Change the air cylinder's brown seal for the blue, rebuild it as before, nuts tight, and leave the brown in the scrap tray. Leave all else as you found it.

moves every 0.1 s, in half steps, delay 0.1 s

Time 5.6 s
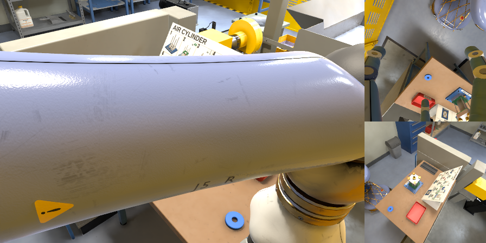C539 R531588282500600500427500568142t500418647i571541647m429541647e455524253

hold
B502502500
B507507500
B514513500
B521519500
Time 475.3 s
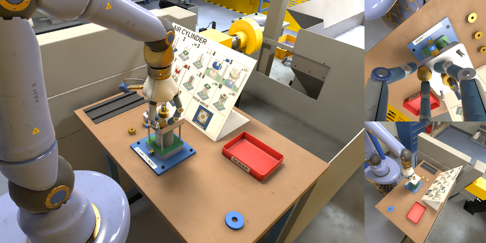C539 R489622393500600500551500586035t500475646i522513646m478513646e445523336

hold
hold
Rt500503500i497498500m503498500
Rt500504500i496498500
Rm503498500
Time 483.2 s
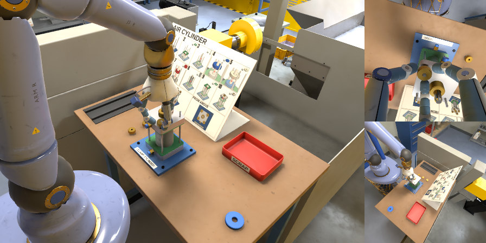C539 R489622393500600500468500595032t500476646i520512645m479512646e445523336

R500500500500590500500i502501501m499501501
R500500500500594500500
R500500500500592500500
R500500500500584500500
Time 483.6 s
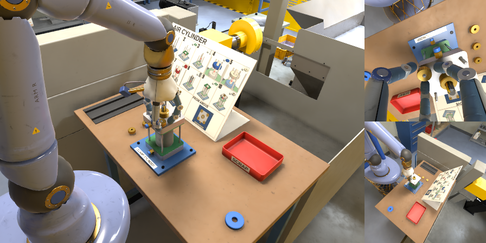C539 R489622393500600500536500593035t500474647i522513646m478512646e445523336

R500500500500552500500
hold
hold
hold
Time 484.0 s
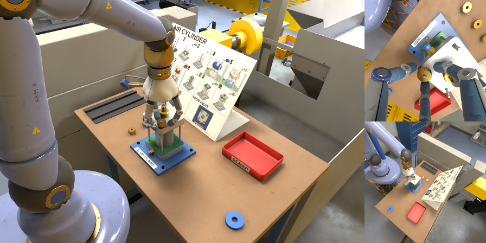C539 R489622393500600500556500583035t500474647i522513646m478513646e445523336

Rt500505500i496498500m504498500
hold
Rt500505500i496498500m504498500
Rt500504498i495497498m505497498
Rt500514494i484490491m517490491
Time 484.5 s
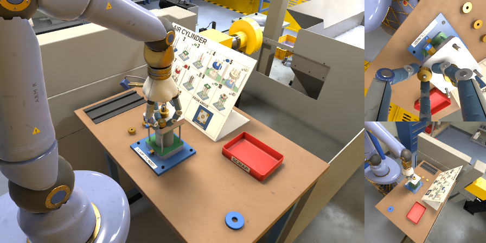C539 R489622393500600500556500583025t500480647i517510646m481511647e445523336

Rt500515493i482490490m519489489
R500498500500480500500t500512494i487493493m516491491
R500498500500444500500t500514494i485492492m518489490
R500498500502416500500t500515492i484490490m520488488
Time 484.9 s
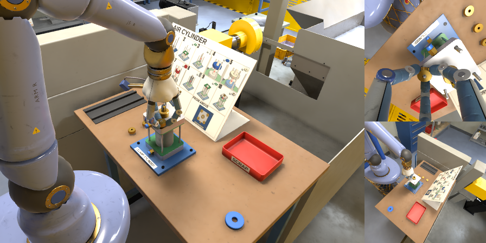C539 R489622393500600500539500592020t500482646i514509644m483510646e445523336

R502498500502406500500t500516492i483489489m521487487
R502498500500406500500t500518491i481488488m523486486
R502498502500410500500t500520489i479487485m525485483
R502498502500432500500t500521489i478487485m525485483
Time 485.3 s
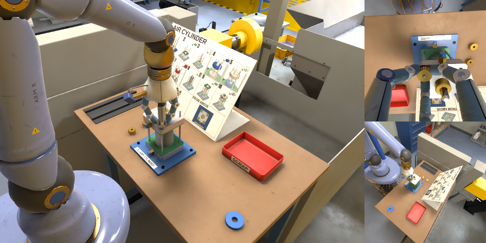C539 R489622393499600500470500595020t500482646i514508644m484510645e445523336

R502498502500468498500t500520489i478488486m524485484
R502498502500492498500m523485484
hold
Rt500519490i479488487m522485485
